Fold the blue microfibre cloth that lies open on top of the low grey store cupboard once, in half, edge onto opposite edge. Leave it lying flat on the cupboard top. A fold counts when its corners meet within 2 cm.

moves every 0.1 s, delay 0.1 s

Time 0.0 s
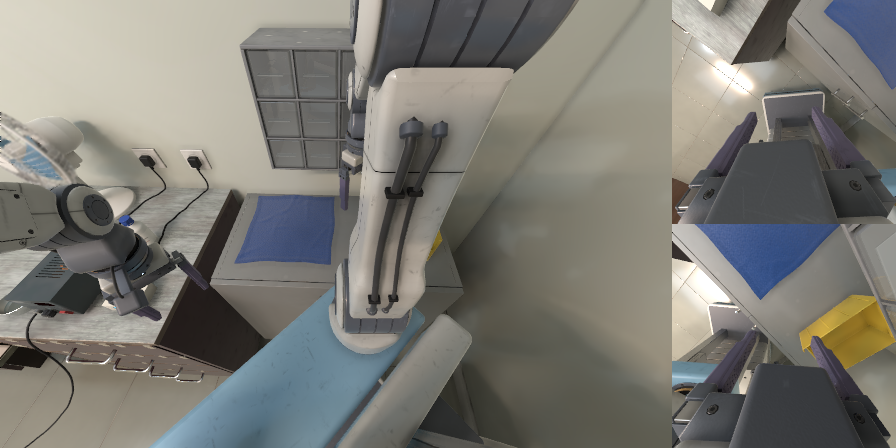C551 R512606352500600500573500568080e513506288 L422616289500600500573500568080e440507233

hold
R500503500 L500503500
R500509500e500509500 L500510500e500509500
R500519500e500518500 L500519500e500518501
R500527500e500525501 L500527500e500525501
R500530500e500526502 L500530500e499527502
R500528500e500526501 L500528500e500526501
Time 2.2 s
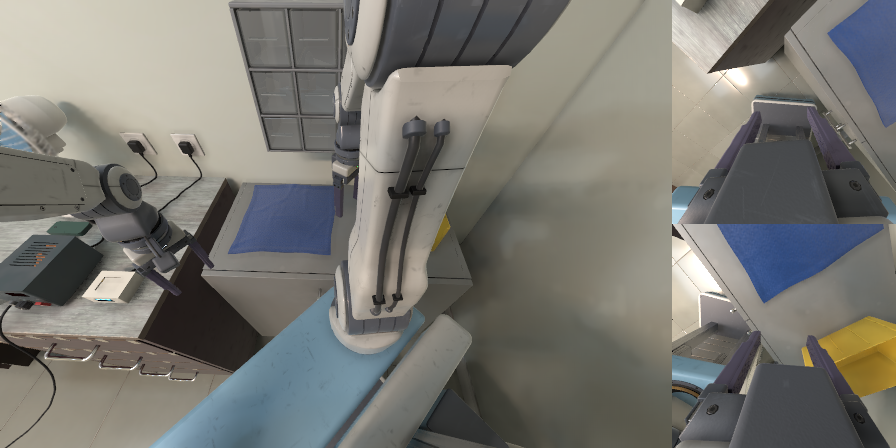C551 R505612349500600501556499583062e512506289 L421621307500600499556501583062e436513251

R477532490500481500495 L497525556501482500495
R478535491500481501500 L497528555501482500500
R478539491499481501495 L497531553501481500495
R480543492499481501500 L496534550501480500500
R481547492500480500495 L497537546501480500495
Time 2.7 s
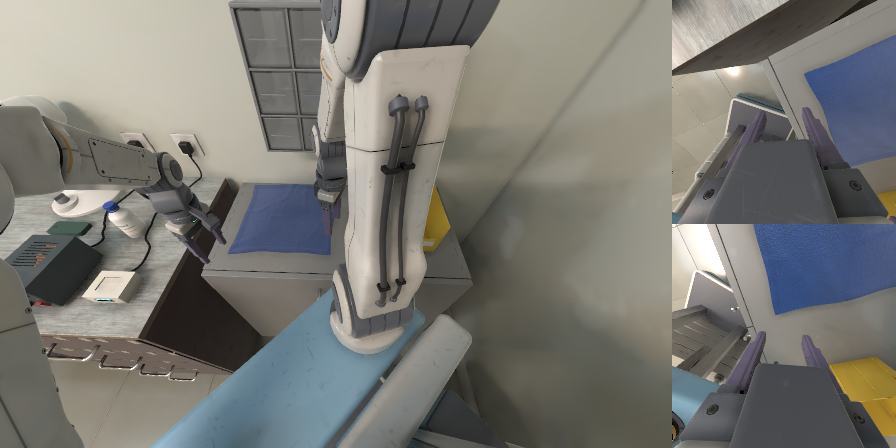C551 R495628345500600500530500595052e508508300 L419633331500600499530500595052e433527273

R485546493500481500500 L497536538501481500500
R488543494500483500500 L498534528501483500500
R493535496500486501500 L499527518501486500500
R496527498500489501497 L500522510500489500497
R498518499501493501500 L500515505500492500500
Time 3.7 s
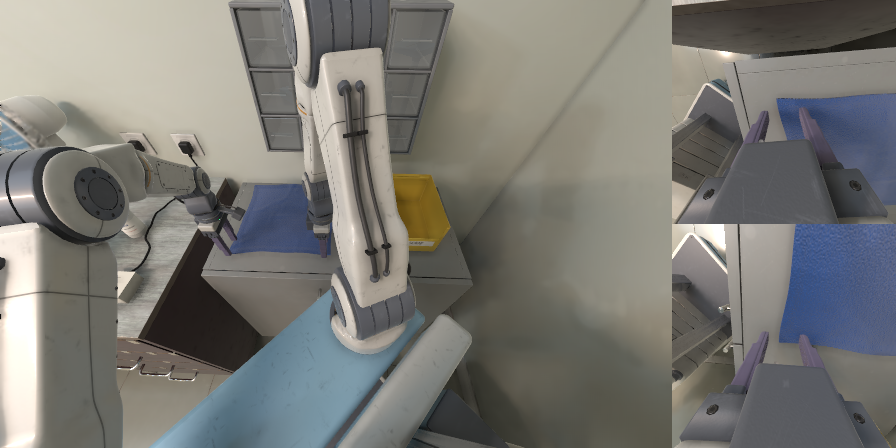C551 R490649343500600500501500600044e498517320 L418650344500600500502500600044e431542286

hold
R500502502500500500486 L501502501500500500486
R501507504 L501507504
R501511506500500500497 L502512505
R501513504 L501514504500499500500
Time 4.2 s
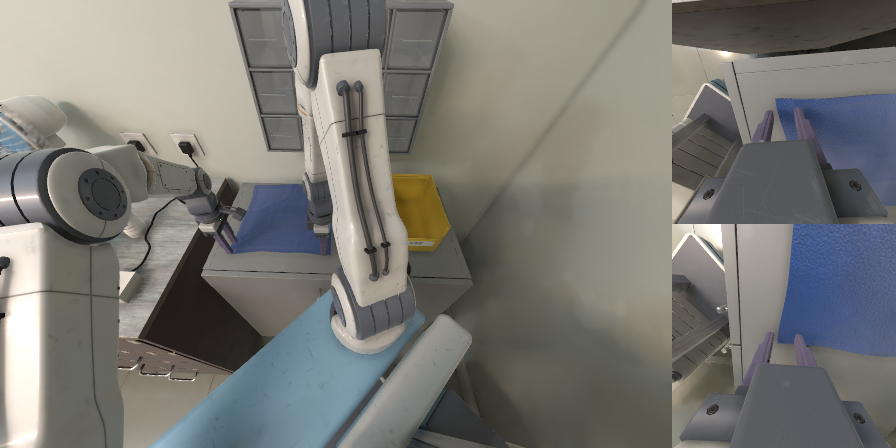C551 R490651344500600500501500600028e498518322 L419652344500600500502500600030e431544287

R500511503 L501511502
R500508501 L500508501
L500506501500500500497
R500503500 L500505500500500500497
L500505500
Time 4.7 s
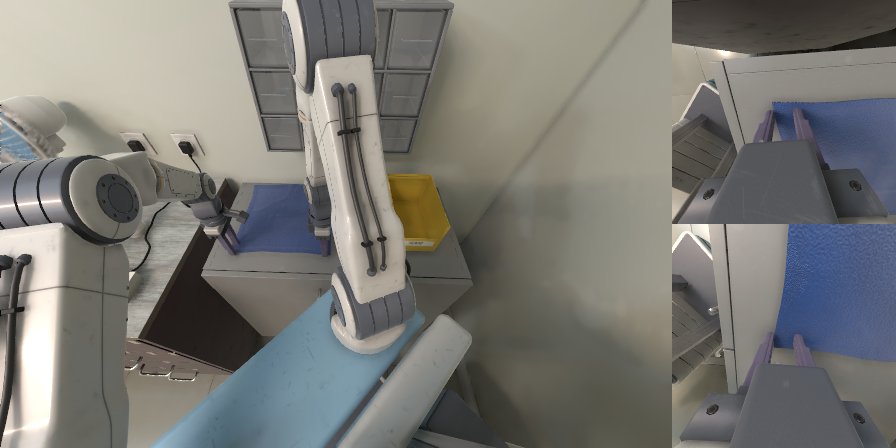C551 R490655344500600500501500600028e497520326 L419655345500600500501500600027e430547288

R500503500 L500505499
hold
R500502500
hold
hold
R500501500500500500490 L500504500499500500492
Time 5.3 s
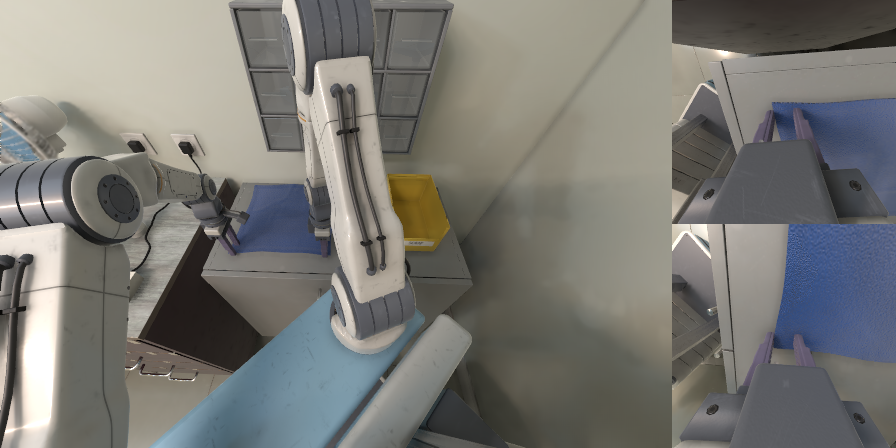C551 R490655344500600500501500600028e497521326 L419655345500600501501499600026e430547288

R500502502500500500490 L500504501
R500502503499500500494 L500504502499500500495
R500502504 L500503503
R500502504500500500493 L500503503500500500495
R500502504 L500503503
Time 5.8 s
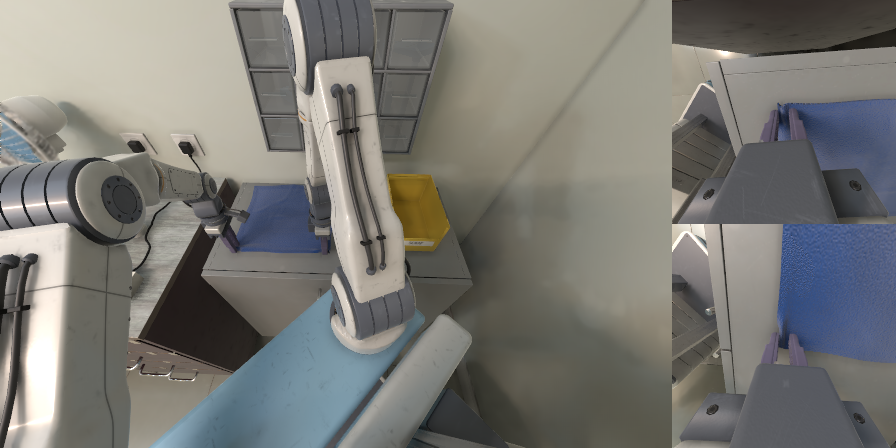C551 R490655346500600500501500600009e497521327 L419655347500600500501500600010e430548289

R500502504500500500495 L500503503500500500495
R500502506500500500495 L500503505499500500495
L500504504
R500502504 L500503503
hold
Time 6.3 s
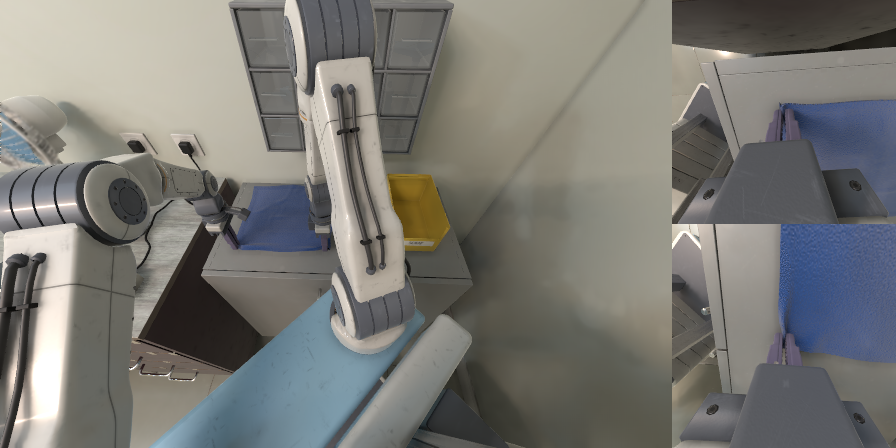C551 R490655347500600500501500600004e497521327 L419655348500600500501500600004e430549290

R500502501500500500490 L500503501500500500490
hold
hold
R500494502 L500496502
R500485504 L500487504
R500473510 L500474510
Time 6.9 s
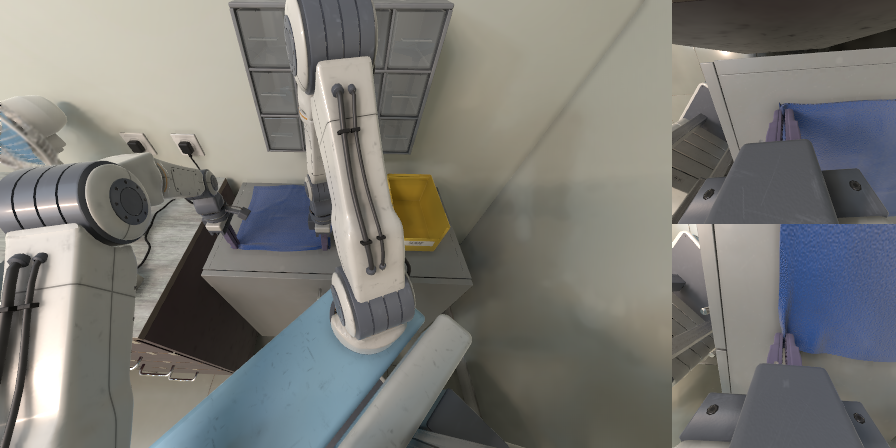C551 R490653348500600500501500600003e498520325 L419654349500600500501500600004e431549289

R501465516501500500500 L501464516502500501500
R501461527505500501500 L501460527506500501500
R501463534510500503500 L502461535510500502500
R501471537514500504500 L502470537513500502500
R501481535515500504500 L502480535514500503500
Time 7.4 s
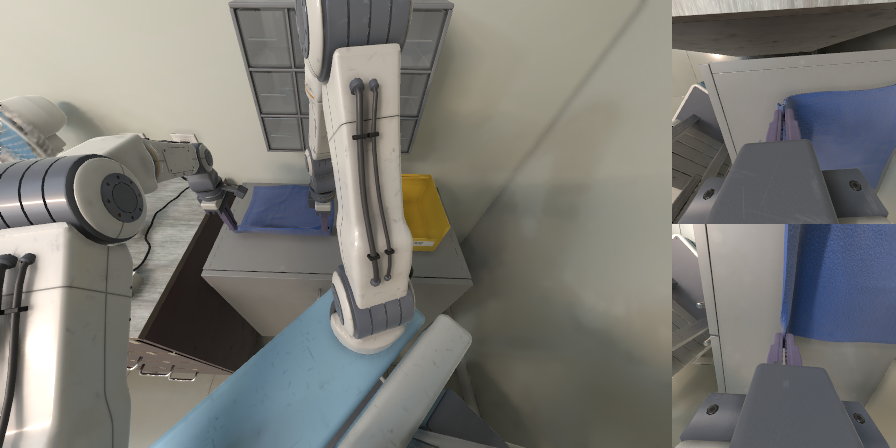C551 R490638359497599510501490600003e503513315 L419638360498600509501491600004e432546288

R501489528514500503500 L501489528513500502500
R501494521511500502500 L500494522511500502500
R501497512507500501500 L500498513507501501500
hold
R500500502
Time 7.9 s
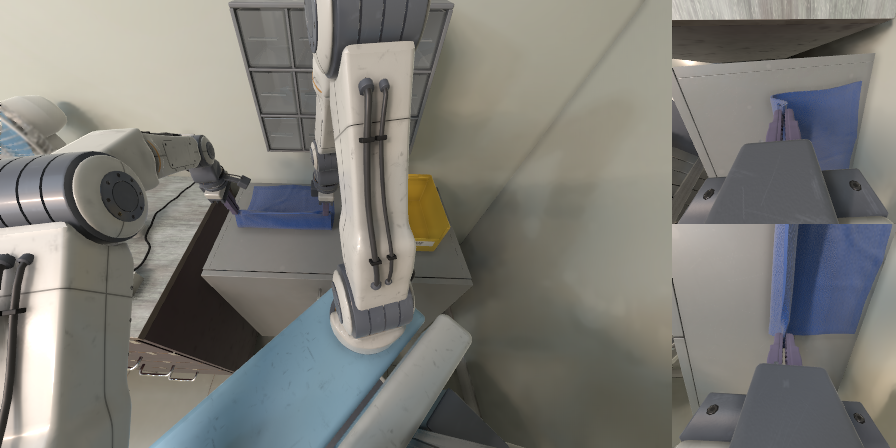C551 R491635368494597524502476597003e505512313 L419636369496597523502477597003e433545288

L500500500501500500500
hold
hold
R500500506504500501500 L500500506504500500500
R501500514509500502500 L500500514508500501500
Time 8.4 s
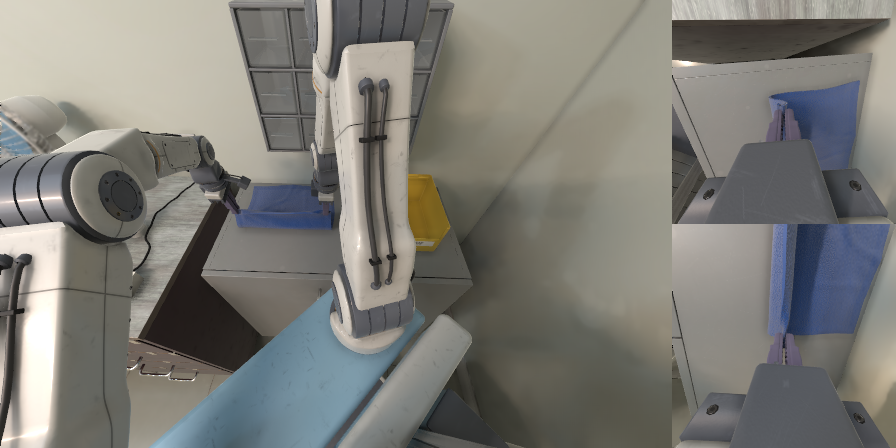C551 R491635368494597525502475597003e505513313 L419636369496597524502476597003e433544287

R501502522514500503500 L501501522513500502500
R501503528517500503500 L502503528516500503500
R501504531520500503500 L502504531518500503500
R502504532521500503500 L501505532519500502500
R502506532521500503500 L501506532520500502500
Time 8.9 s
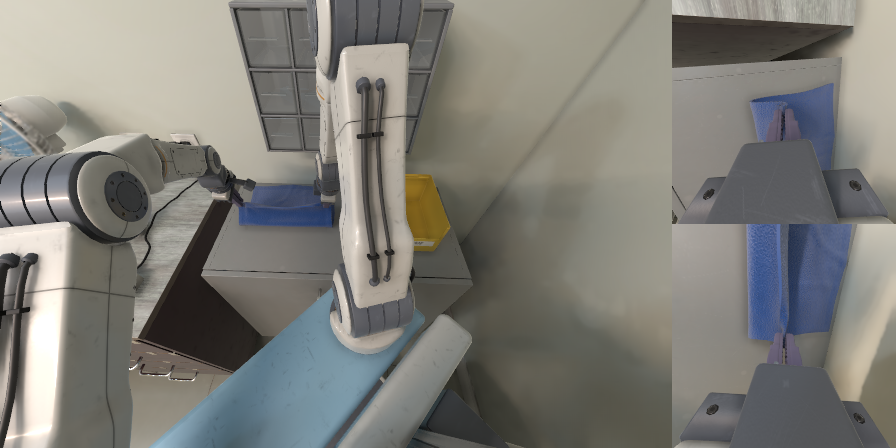C551 R491637380490587548503452588003e504515318 L420637381493589545503455589003e434545288

R501506532521500503500 L501506531520500502500
R501507533521500503500 L501507532520500502500
R501508533521501503500 L501508533520500502500
R502510534519501502500 L501510534518500502500
R501513534516501501500 L502513534514500501500
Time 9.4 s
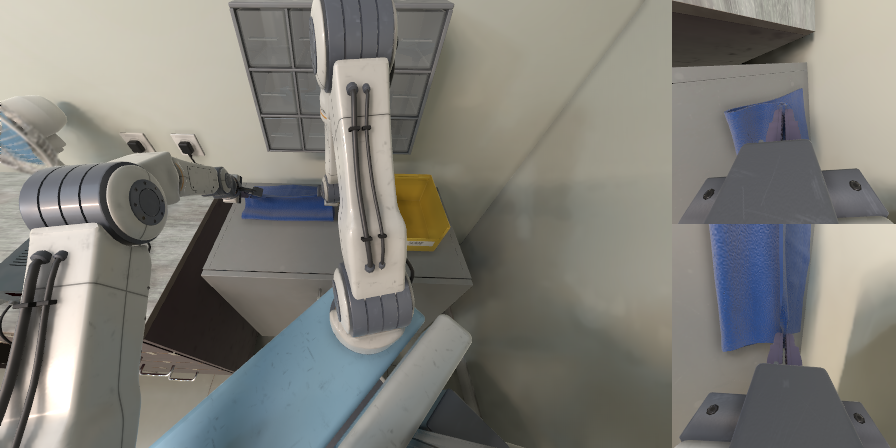C551 R492640394487569571506429570003e503525333 L420640395490572569505432573003e435552292

R501513529 L502514529509500500500
R501513522505500500500 L501513522
R501508512 L501508512
hold
R500501501
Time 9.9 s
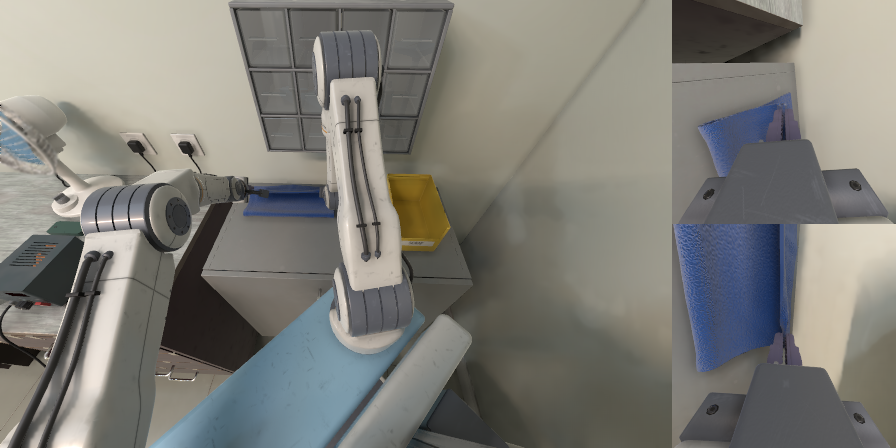C551 R492645403487562577507423563003e502533342 L421645404490567574505426567003e435562296

hold
hold
R500501508 L500501503
R500502515501500499500 L500502507
R500508518 L500508510
R500513514 L501513510
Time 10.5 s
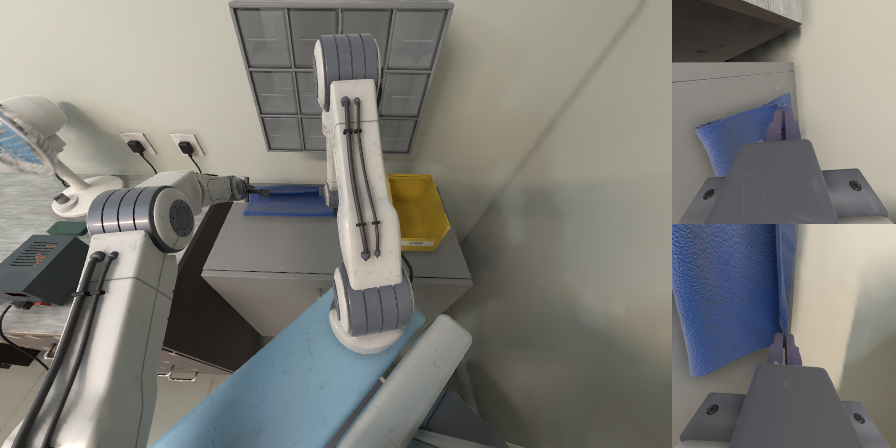C551 R492646407487562577506422563003e502534343 L421646406490567574505426567003e435565297

R501518511 L501518510
R501518509500501500512 L500519509500500500512
R500510507 L500510508
R500500506500500499509 L500500507501500500517
R500494507 L500494507
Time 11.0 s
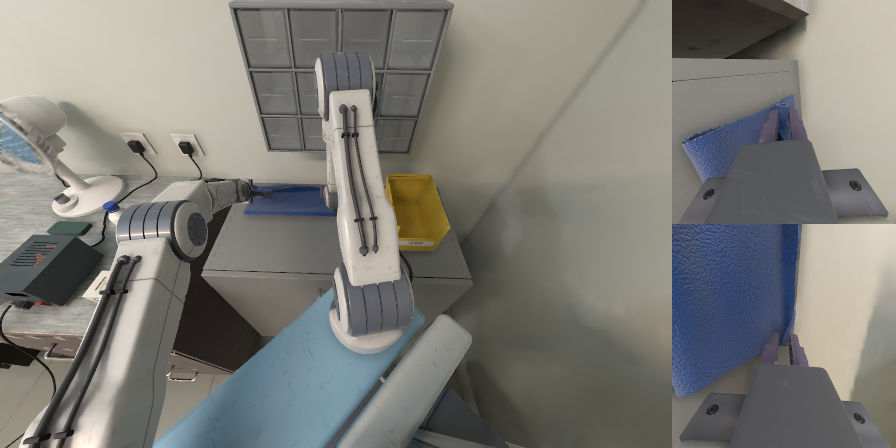C551 R492650411488561578506422562023e502539348 L421651410490566574505426567023e435573299

R500493509 L500494509
R500491511 L501492511
R500491510 L501491509
R500490502 L500489502
R500488492 L499487492
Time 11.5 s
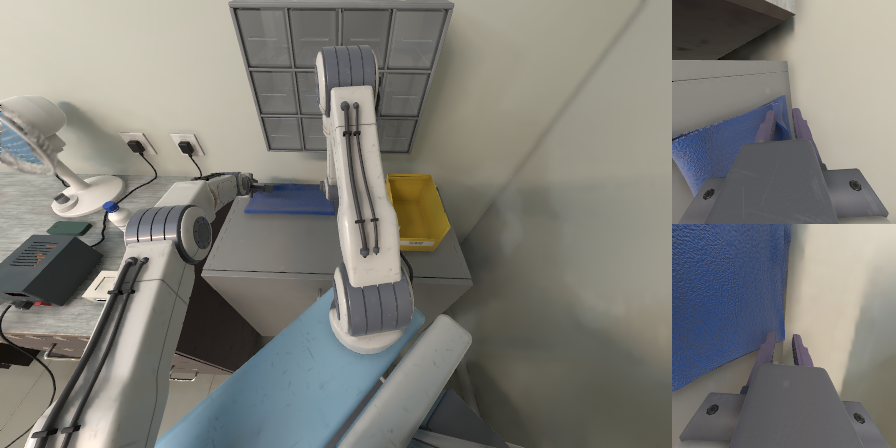C551 R492647415488562577505422563023e503537345 L421647413490567574505426567024e435575299

R500484478499500501500 L499484479499500500500
R500482466498500501509 L499481466498500500509
R500479453495500501500 L500479453495500500500
R500477445492499500526 L500478444492499500527
R500476440487499499500 L500477440487499499500
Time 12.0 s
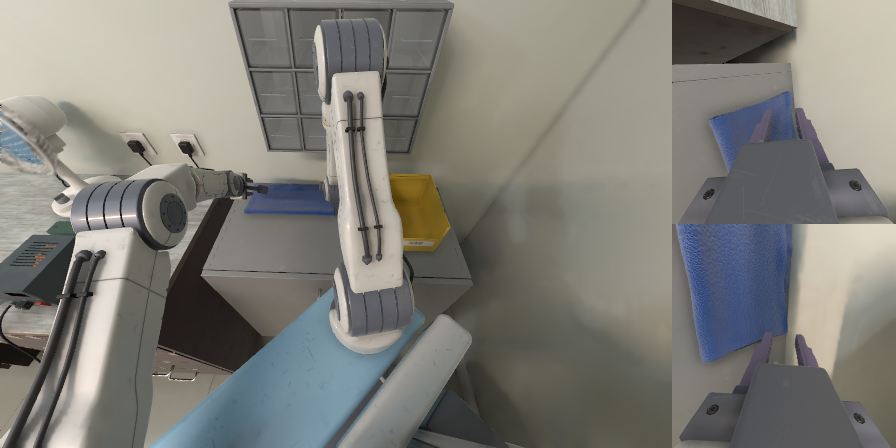C551 R492639399487566574506426567058e503526335 L421639398490570571505429570058e435553293

R499476440482499499516 L500476440484499499517
R499478446479499498500 L499477445481500498500
R500479453478500497505 L499479453479500498505
R500482464479500497500 L500482464479500497500
R499484472481499497500 L500484472482500498500
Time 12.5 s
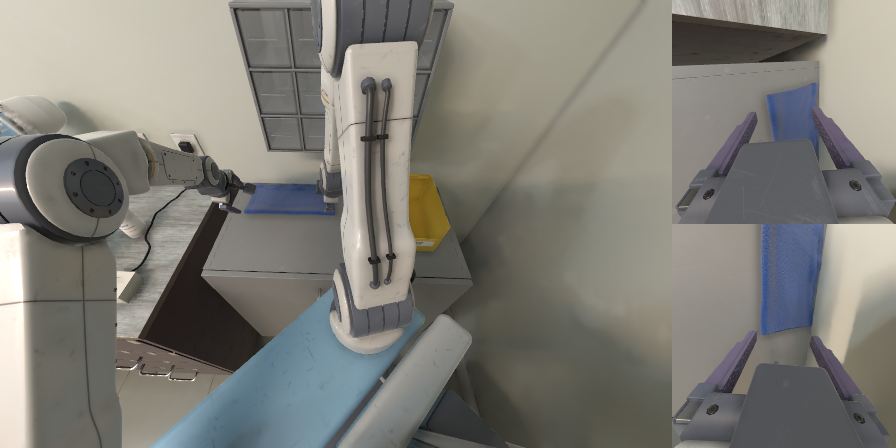C551 R492629377489584553504447585079e506511310 L421630376492586550503450587080e435536282

R499488482484499497500 L500488481486500498500
R500491488488500498500 L500492487489500499500
R500495494 L500495494
R500498497
hold
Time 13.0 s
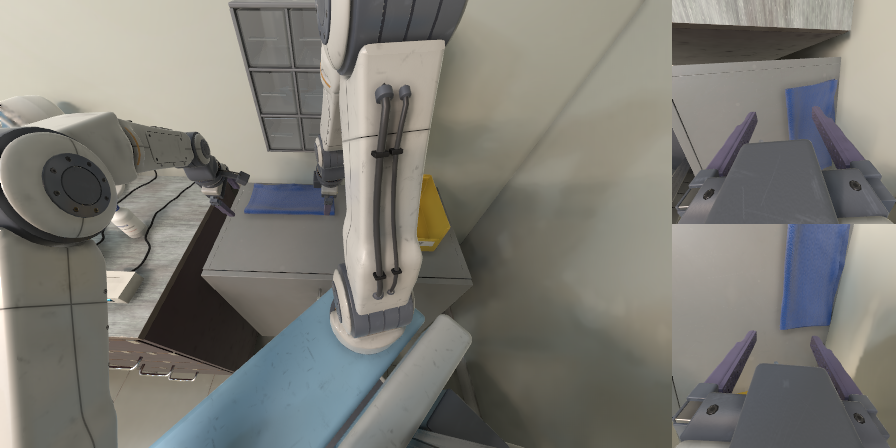C551 R492626372491592539502461592079e508509304 L421626370494593537502463593080e435535281

hold
hold
hold
hold
hold
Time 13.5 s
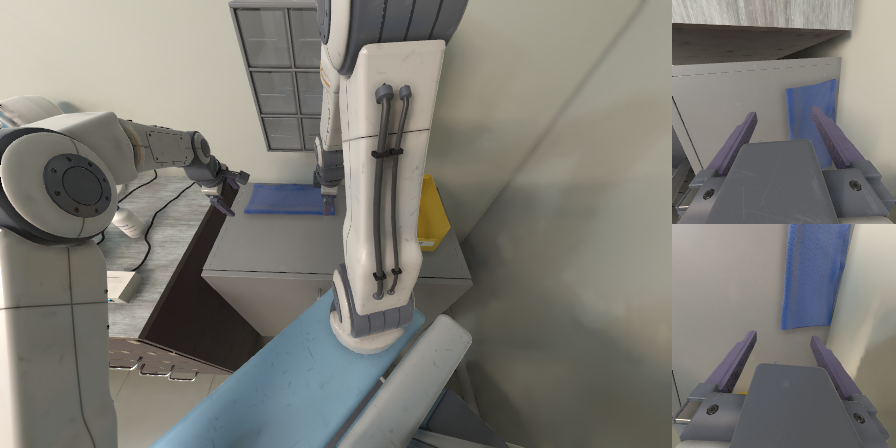C551 R492626372491592539502461592079e508509304 L421626370494593537502463593080e435535281

hold
hold
hold
hold
hold
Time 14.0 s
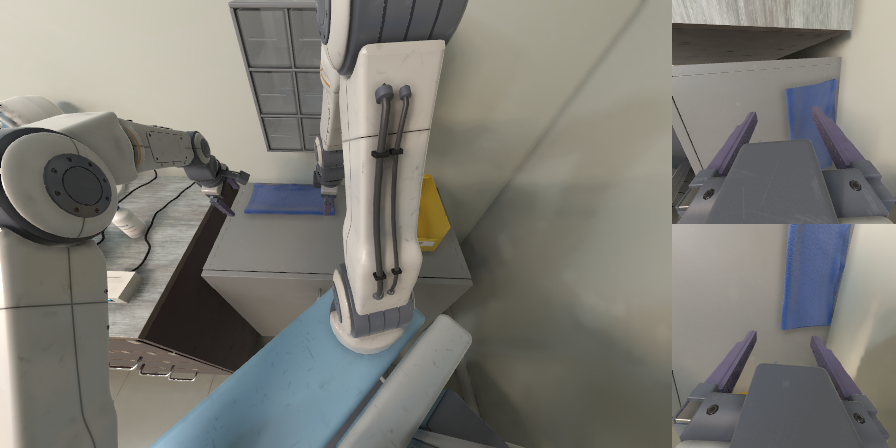C551 R492626372491592539502461592079e508509304 L421626370494593537502463593080e435536281

done
